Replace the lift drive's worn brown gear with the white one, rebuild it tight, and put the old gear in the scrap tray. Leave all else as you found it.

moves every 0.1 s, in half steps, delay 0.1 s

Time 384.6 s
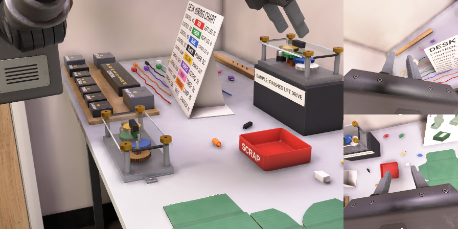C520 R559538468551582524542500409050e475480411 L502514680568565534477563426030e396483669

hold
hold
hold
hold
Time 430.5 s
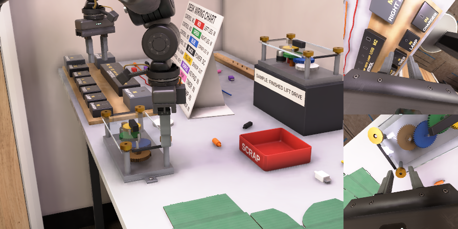C520 R497598481500600500507500600038e472493436 L441581601500600500421500439035e410491650

R500500500500566500500
R500498500500564500500
R500498502500554500500
R498500502500530500500
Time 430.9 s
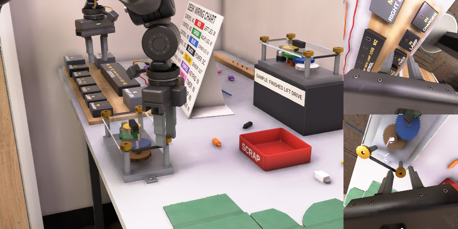C520 R497597481500600500546500589038e472494435 L441581601500600500421500439035e410491650

hold
R500500500500502500500
R500500498
hold
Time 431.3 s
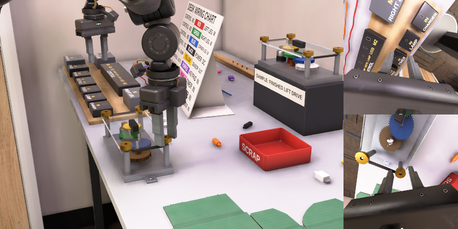C520 R497597481500600500553500584038e473494435 L441581601500600500421500439035e410491650

hold
hold
R500500500500500500496
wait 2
R500500500500500500496
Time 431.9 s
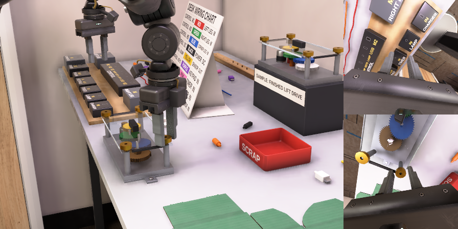C520 R497598481500600500553500585034e473494435 L441581601500600500421500439035e410491650

hold
R500498500500500500496
hold
R498500500500500500496
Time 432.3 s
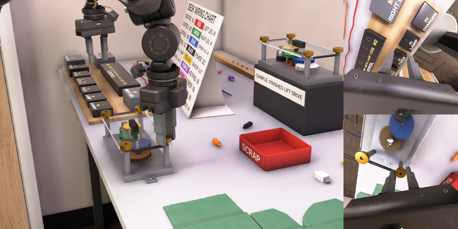C520 R497597481500600500553500584026e472494435 L441581601500600500421500439035e410491650

hold
R498500500500498500496
hold
hold
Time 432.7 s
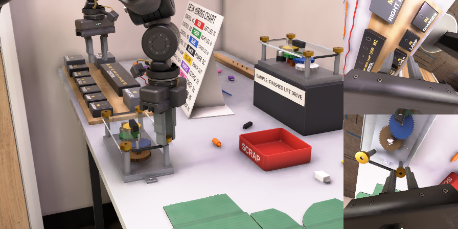C520 R497597481500600500553500585024e472494435 L441581601500600500421500439035e410491650

R500500500
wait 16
R500500500500488500500
R500500500500458500500
R500500500500430500500
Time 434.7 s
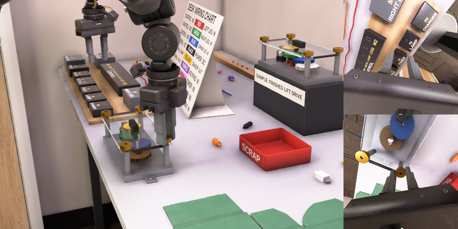C520 R497597481500600500547500588024e472494435 L441581601500600500421500439035e410491650

R500500500500418500500
R500500500500416500500
R500500500500416500500
R500500500500418500500
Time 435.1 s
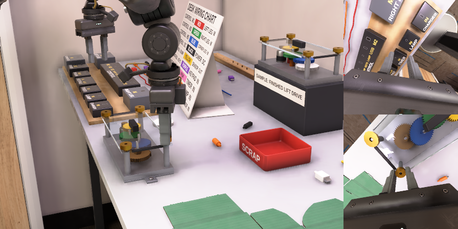C520 R497597481500600500499500600024e472492437 L441581601500600500421500439035e410491650

R500500500500418500500
R500500500500416500500
R500500500500416500500
R500500500500416500500
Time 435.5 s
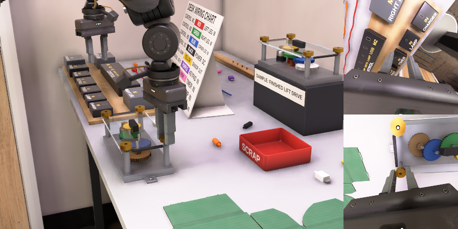C520 R497597481500600500443500582024e471489439 L441581601500600500421500439035e410491650

R500500500500416500500
R500500500500418500500
R500500500500416500500
R500500500500416500500
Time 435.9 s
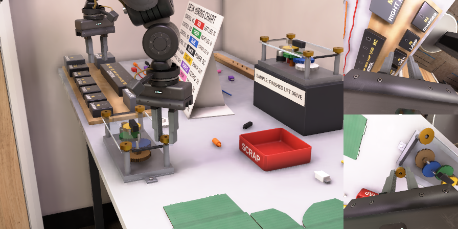C520 R497597481500600500404500529024e471486442 L441581601500600500421500439035e410491650

R500500500500416500500
R500500500500418500500
R500500500500418500500
R500500500500416500500
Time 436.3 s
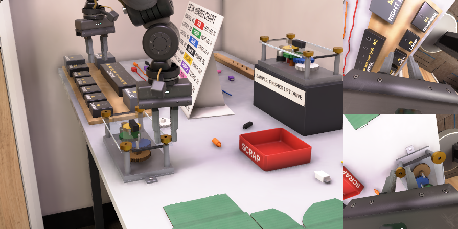C520 R497597481500600500403500477024e471486442 L441581601500600500421500439035e410491650

R500500500500416500500
R500500500500416500500
R500500500500428500500
R500500500500460500500
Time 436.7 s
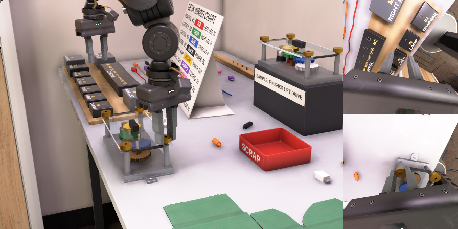C520 R497597481500600500433500426024e471486442 L441581601500600500421500439035e410491650

hold
R500500500500498500500
hold
hold
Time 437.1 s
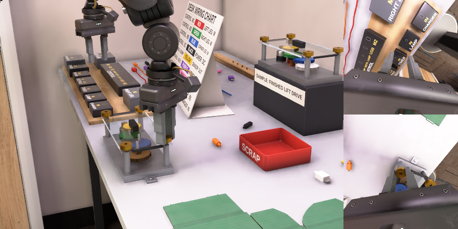C520 R497597481500600500447500415024e471486442 L441581601500600500421500439035e410491650

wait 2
R500498500e502506494
Re501508490
hold
R500496500e501506492
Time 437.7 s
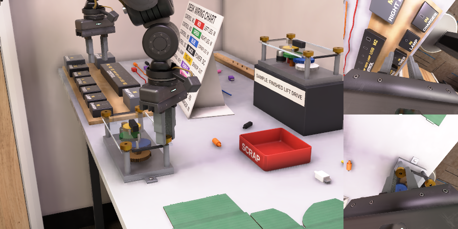C520 R497597481500600500447500415024e471487441 L441581601500600500421500439035e410491650

R500500500e500500500
Re498498502
hold
hold
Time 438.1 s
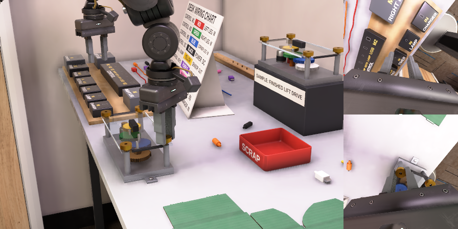C520 R497597481500600500447500415024e471487441 L441581601500600500421500439035e410491650

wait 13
R500500500500500500514
hold
hold
hold
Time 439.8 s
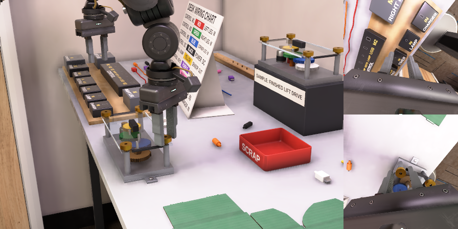C520 R497597481500600500447500415038e471487441 L441581601500600500421500439035e409491650

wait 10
R500500500500512500500
R500500500500536500500
R500500500500556500500
R500500500500564500500
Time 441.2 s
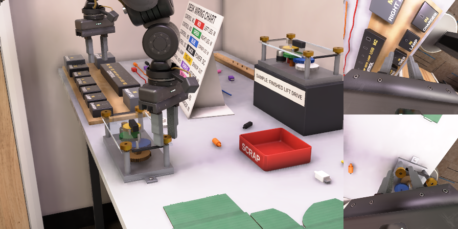C520 R497597481500600500434500425038e471488440 L441581601500600500421500439035e409491650

R500498500500564500500
R500498500500564500500
R500500500500564500500
R498500500500566500500
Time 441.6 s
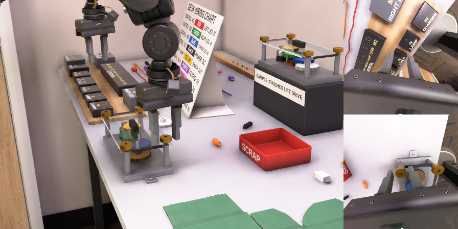C520 R497597481500600500410500457038e471488440 L441581601500600500421500439035e409491650

R498500500500564500500
R500500500500564500500
R500500500500564500500
R500500500500564500500
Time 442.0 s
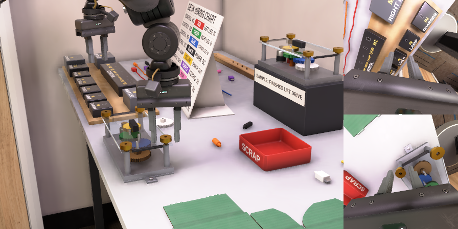C520 R497597481500600500400500502038e471490438 L441581601500600500421500439035e409491650

R500500500500566500500
R500500500500566498500
R500500500500564498500
R500500500500564500500
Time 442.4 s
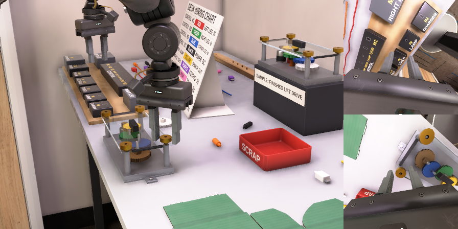C520 R497597481500600500415500552038e472491437 L441581601500600500421500439035e409491650

R500500500500566500500
R500500500500564500500
R500500500500564500500
R500500500500564500500
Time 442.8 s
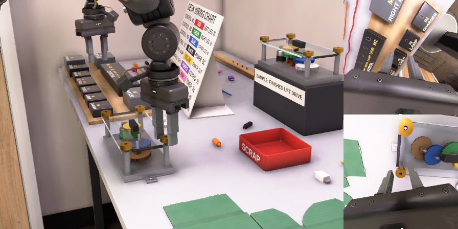C520 R497597481500600500442500582038e472492436 L441581601500600500421500439035e409491650

R500500500500564500500
R498498500500564500500
R498498500500566500500
R500500500500566500500
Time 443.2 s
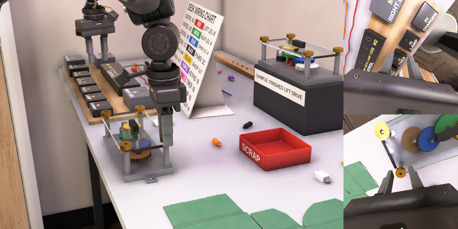C520 R497597481501600500490500600038e472493435 L441581601500600500421500439035e409491650

R500500500500566500500
R500500500500564500500
R498500500500564500500
R498500500500554500500
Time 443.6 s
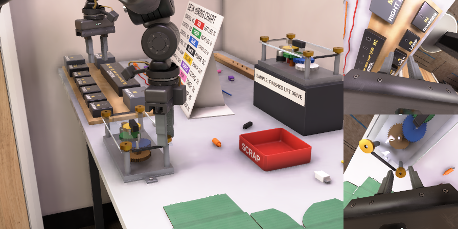C520 R497597481501600500531500595038e472494435 L441581601500600500421500439035e409491650

R500500500500528500500
R500500500500508500500
hold
R500500500
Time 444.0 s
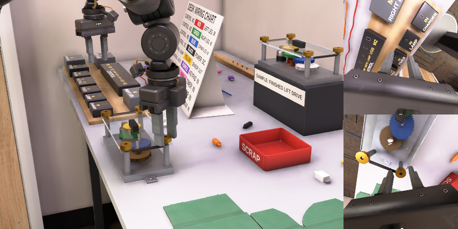C520 R497597481500600500553500585038e472494435 L441581601500600500421500439035e409491650

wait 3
R500500500500500500496
hold
R500500500500500500496
R500498500500500500496
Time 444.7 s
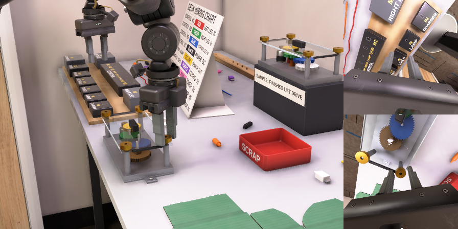C520 R497597481500600500553500585033e472494435 L441581601500600500421500439035e409491650

hold
R500500500500500500496
hold
R500500500500500500496
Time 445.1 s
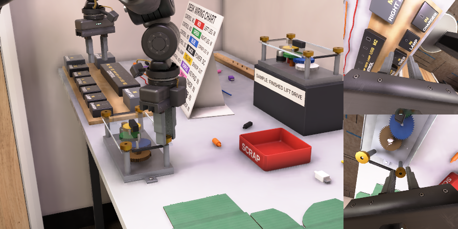C520 R497597481500600500553500585026e472494435 L441581601500600500421500439035e409491650

hold
R500500500500500500496
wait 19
R500500500500486500500
R500498500500454500500
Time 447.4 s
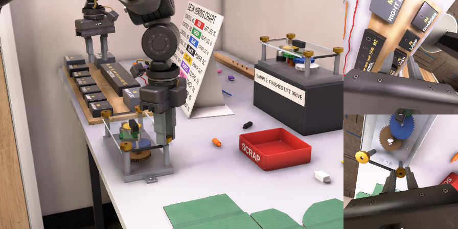C520 R497597481500600500552500585024e472494435 L441581601500600500421500439035e409491650

R500498500500428500500
R500498500500416500500
R500498500500416500500
R500498500500416500500
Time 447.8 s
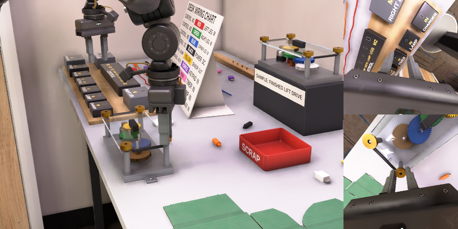C520 R497597481500600500498500600024e472492437 L441581601500600500421500439035e409491650

R500498500500416500500
R500498500500416500500
R500498500500418500500
R500498500500418500500
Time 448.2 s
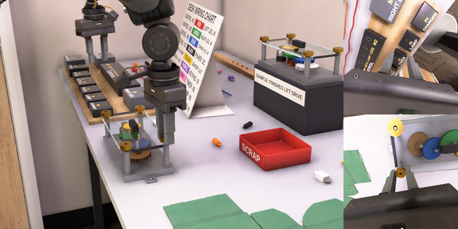C520 R497597481500600500448500585024e471490438 L441581601500600500421500439035e409491650

R500498500500416500500
R500498500500416500500
R500498500500416500500
R500498500500416500500
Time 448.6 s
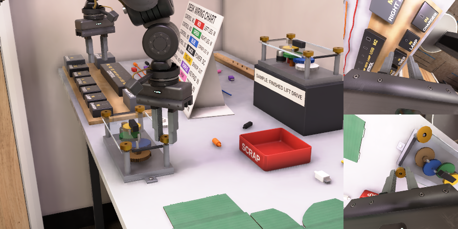C520 R497597481500600500409500542024e471487441 L441581601500600500421500439035e409491650

R500498500500416500500
R500498500500418500500
R500498500500416500500
R500498500500416500500
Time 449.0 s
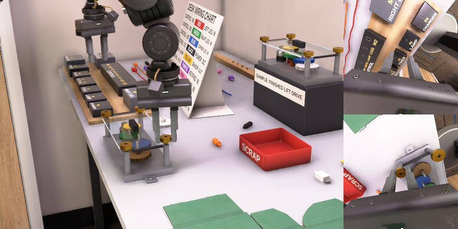C520 R497597481500600500401500483024e470486442 L441581601500600500421500439035e409491650

R500498500500416500500
R500498500500416500500
R500498500500416500500
R500498500500432500500
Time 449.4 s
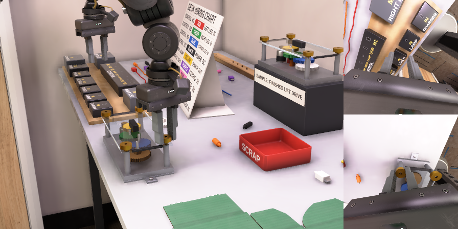C520 R497597481500600500428500430024e470486442 L441581601500600500421500439035e409491650

R500500500500462500500
hold
hold
hold
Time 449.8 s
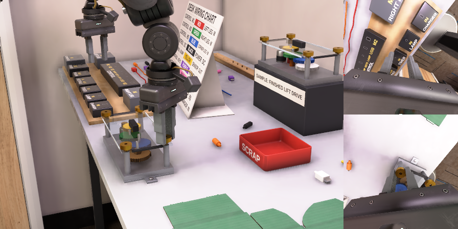C520 R497597481500600500447500415024e470486442 L441581601500600500421500439035e409491650

hold
R500498500e502506494
Re501508490
R500496500
Re501506492
R500500500e500500500
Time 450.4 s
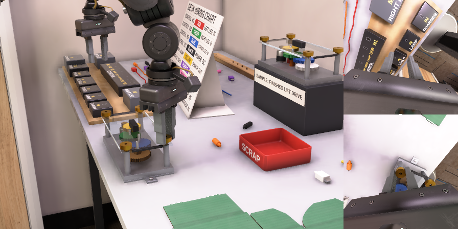C520 R497597481500600500447500415024e471487441 L441581601500600500421500439035e409491650

Re498498504
hold
hold
hold
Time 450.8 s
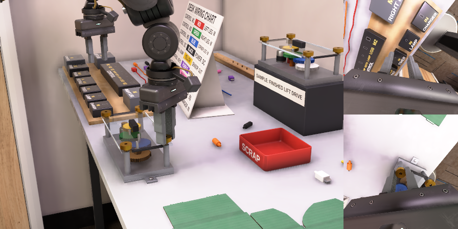C520 R497597481500600500447500415024e470487441 L441581601500600500421500439035e409491650

hold
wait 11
R500500500500500500514
hold
hold
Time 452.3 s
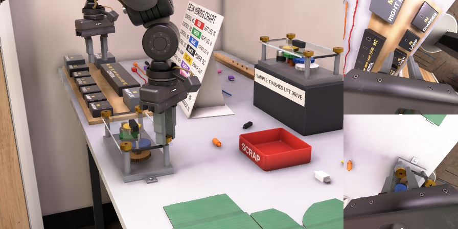C520 R497597481500600500447500415034e470487441 L441581601500600500421500439035e409491650

hold
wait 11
Re502506494
R500498500
Re501508490
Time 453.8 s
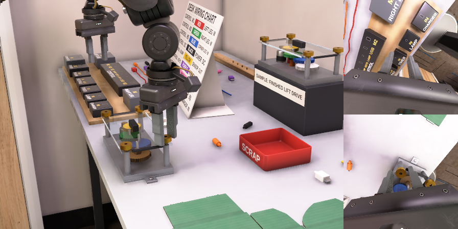C520 R497597481500600500447500415038e471487440 L441581601500600500421500439035e409491650

hold
hold
Re502506494
R498500500
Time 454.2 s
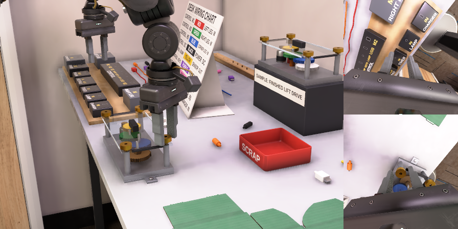C520 R497597481500600500447500415038e471488439 L441581601500600500421500439035e409491650

hold
hold
hold
R500500500500514500500
R500500500500538500500
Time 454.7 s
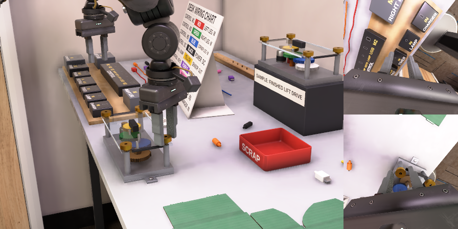C520 R497597481500600500447500415038e471489438 L441581601500600500421500439035e409491650

R500500500500558500500
R500498500500564500500
R500498500500566500500
R500500500500566500500
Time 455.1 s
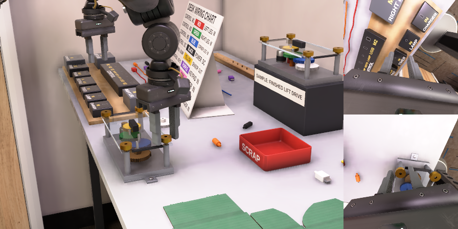C520 R497597481500600500421500438038e471490438 L441581601500600500421500439035e409491650

R500500500500566500500
R500500500500564500500
R500500500500564500500
R500500500500564500500
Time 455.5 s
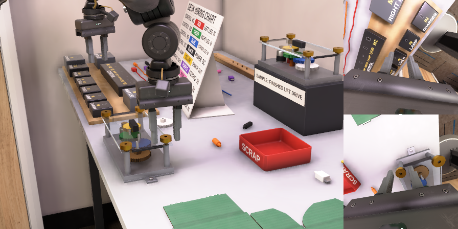C520 R497597481500600500401500486038e471491437 L441581601500600500421500439035e409491650

R500500500500564500500
R500500500500564500500
R500500500500564498500
R500500502500566498500
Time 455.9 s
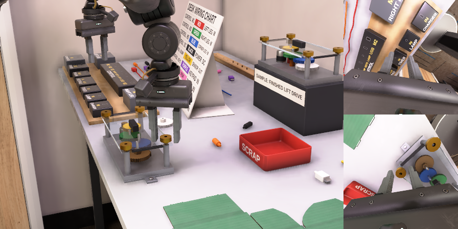C520 R497597481500600500404500526038e472492436 L441581601500600500421500439035e409491650

R498500502500564500500
R498500500500564500500
R500500498500564500500
R500500498500566500500
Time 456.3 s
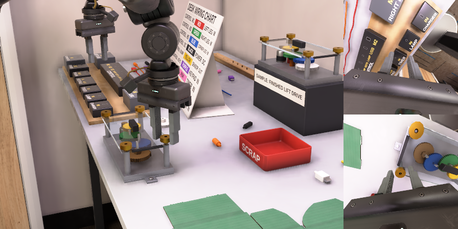C520 R497597481501600500429500571038e472493435 L441581601500600500421500439035e409491650

R500498500500566500500
R500498502500564500500
R500500500500564500500
R500500500500564500500
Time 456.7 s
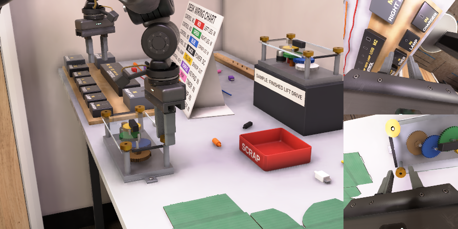C520 R497597481500600500469500595038e472494435 L441581601500600500421500439035e409491650

R500500500500564500500
R500500500500564500500
R500500500500566500500
R500500500500564500500
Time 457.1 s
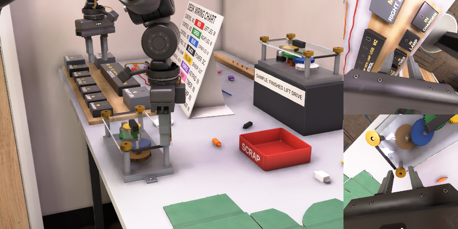C520 R497597481500600500509500600038e472495434 L441581601500600500421500439035e409491650

R498500500500564500500
R498500500500550500500
R500500500500526500500
R500498500500508500500
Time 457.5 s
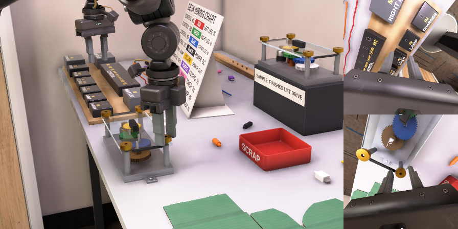C520 R497597481500600500552500585038e472496434 L441581601500600500421500439035e409491650

hold
hold
R500500500
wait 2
R500500500500500500496
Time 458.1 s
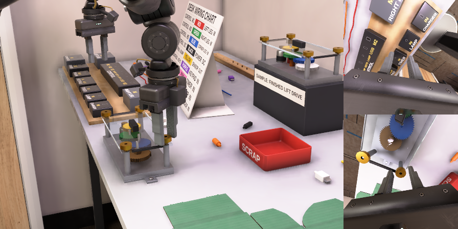C520 R497597481500600500553500585038e472496434 L441581601500600500421500439035e409491650

hold
R500500500500500500496
hold
R500500500500500500496
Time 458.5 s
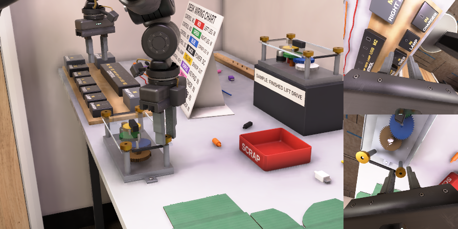C520 R497597481500600500553500585030e472496434 L441581601500600500421500439035e409491650

hold
R500500500500500500496
hold
R500500500500500500496
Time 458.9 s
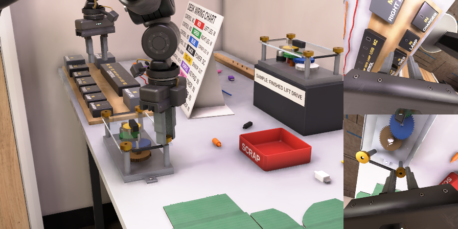C520 R497597481500600499553500585024e472496434 L441581601500600500421500439035e409491650

hold
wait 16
R500500500500482500500
R500500500500450500500
R500500502500426500500
